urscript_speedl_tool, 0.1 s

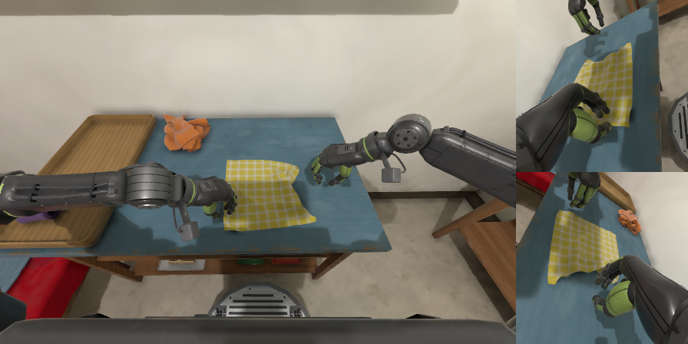R 194 443 321, 0 100 0, -92 0 39, 18, tips 15 30 124, 24 64 125, 6 64 125, -10 40 66, -21 39 59. L -95 471 237, 0 100 0, -80 0 -60, 13, tips 15 -33 124, 24 -61 126, 7 -61 125, -10 -40 65, -21 -39 59. Base. Head 0 51. Camera 1290, 0 78 62, 100 0 0

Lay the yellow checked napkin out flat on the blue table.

speedl(in_tool([-0.097, 0.083, -0.005, -0.01, -0.02, -0.04]), a=5) # right
rq_move(214) # right
set_thumb([0.000, 0.000, 0.000]) # right
set_index([0.000, -0.012, 0.002]) # right
set_middle([0.000, -0.010, 0.007]) # right
set_ring([0.000, 0.000, 0.000]) # right
set_little([0.000, 0.000, 0.000]) # right
speedl(in_tool([0.097, -0.128, 0.001, -0.01, 0.00, 0.19]), a=5) # left
rq_move(219) # left
set_thumb([0.000, 0.000, 0.000]) # left
set_index([0.000, 0.000, 0.000]) # left
set_middle([0.000, 0.000, 0.000]) # left
set_ring([0.000, 0.000, 0.000]) # left
set_little([0.000, 0.000, 0.000]) # left
set_base([0.000, 0.000, 0.00])
set_head([0.00, 0.00])
